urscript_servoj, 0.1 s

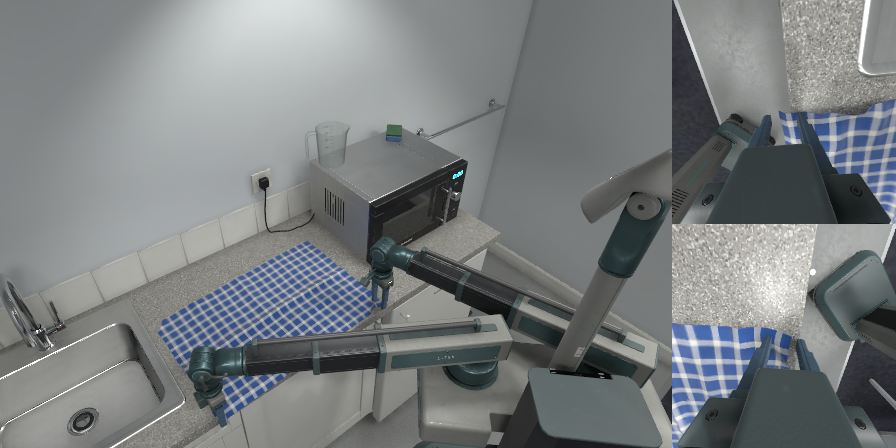R joints -62 130 135 0 -90 107, 362 419 928, 0 -1 -100, -71 -71 0, 36. L joints 103 139 141 0 -90 31, -102 834 927, 0 0 -100, 72 70 0, 37. Torso joints 677. Camera -704 448 2107, 78 9 -62, 12 -99 0
servoj([-1.0834, 0.130, 0.135, -0.0034, -1.5731, 1.8701]) # right
rq_move(139) # right
servoj([1.7973, 0.139, 0.141, 0.0012, -1.5723, 0.5459]) # left
rq_move(138) # left
set_torso([0.677])

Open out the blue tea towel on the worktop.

set_torso([0.671])
